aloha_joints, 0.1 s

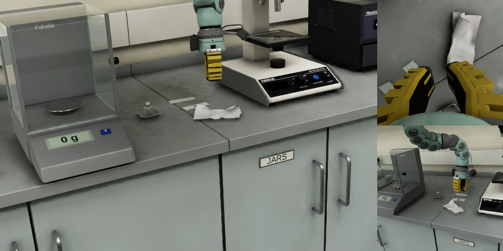R joints 49 -2 -20 22 -45 -32 -120, 424 -85 92, -20 8 -98, -92 32 21, 18. Torso joints 940. Camera -857 555 496, 86 -37 -35, -42 -91 -6
[0.863, -0.036, -0.343, 0.392, -0.787, -0.550, -2.093, 0.20, 0.940]

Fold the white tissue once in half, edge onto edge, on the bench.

[0.869, -0.048, -0.342, 0.397, -0.776, -0.537, -2.093, 0.30, 0.940]
